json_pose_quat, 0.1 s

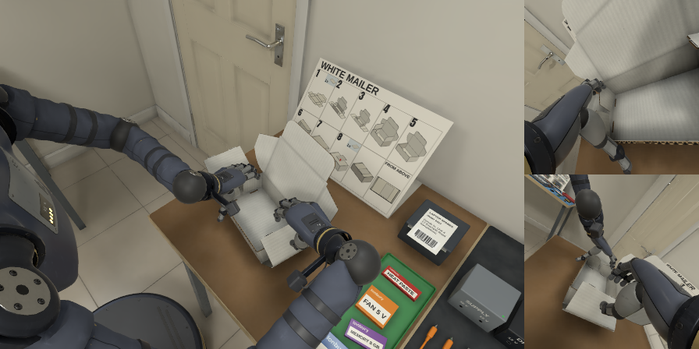R 514 -180 939, 3 41 -91, 5 91 41, 48, tips 15 17 124, 21 79 125, 4 81 125, -12 80 122, -27 80 111. L 501 15 852, 18 6 -98, -92 -34 -19, 96, tips 15 32 110, 21 -125 110, 4 -127 111, -12 -127 108, -30 -122 87. Base. Camera 245 -478 1569, 37 55 -75, 84 -55 1
{"right": {"position": [0.514, -0.180, 0.939], "rotation": [0.011, 0.028, 0.977, 0.210], "gripper": 0.048, "thumb": [0.015, 0.017, 0.124], "index": [0.021, 0.079, 0.125], "middle": [0.004, 0.081, 0.125], "ring": [-0.012, 0.080, 0.122], "little": [-0.027, 0.080, 0.111]}, "left": {"position": [0.501, 0.015, 0.852], "rotation": [0.075, -0.815, 0.571, -0.057], "gripper": 0.096, "thumb": [0.015, 0.032, 0.110], "index": [0.021, -0.125, 0.110], "middle": [0.004, -0.127, 0.111], "ring": [-0.012, -0.127, 0.108], "little": [-0.030, -0.122, 0.087]}, "base": [0.000, 0.000, 0.000]}

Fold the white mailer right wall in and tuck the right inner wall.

{"right": {"position": [0.514, -0.203, 0.924], "rotation": [0.008, 0.024, 0.959, 0.284], "gripper": 0.045, "thumb": [0.015, 0.021, 0.124], "index": [0.021, 0.077, 0.125], "middle": [0.004, 0.079, 0.125], "ring": [-0.012, 0.079, 0.122], "little": [-0.028, 0.080, 0.109]}, "left": {"position": [0.504, 0.010, 0.841], "rotation": [0.062, -0.841, 0.536, -0.041], "thumb": [0.016, 0.032, 0.111], "index": [0.021, -0.126, 0.110], "middle": [0.004, -0.116, 0.117], "ring": [-0.013, -0.127, 0.107], "little": [-0.030, -0.123, 0.087]}}
